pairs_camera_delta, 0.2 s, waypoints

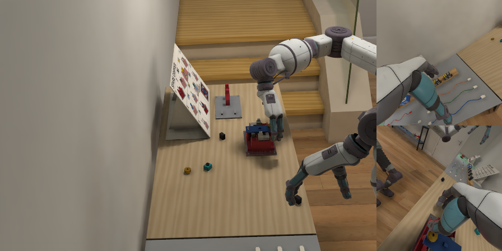R 341 24 2058, 7 83 55, 7 54 -84, 54, tips 33 24 153, 34 98 155, 9 98 155. L 342 180 1346, 7 84 54, 100 -4 -5, 119, tips 21 14 152, 30 -130 154, 6 -130 154. Base. Camera 1257, -7 -84 -54

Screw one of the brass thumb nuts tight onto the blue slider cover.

R: position x=-15 y=-3 z=+9 rotation rx=+0.0 ry=-0.6 rz=-0.2 grip=+7 thumb thumb_x=-15 thumb_y=-6 thumb_z=+0 index index_x=+0 index_y=+0 index_z=+0 middle middle_x=+0 middle_y=+0 middle_z=+0 | L: position x=-2 y=+1 z=+1 rotation rx=+0.0 ry=+0.1 rz=-0.1 | base forward=+0 left=+0 turn_left=+0.1
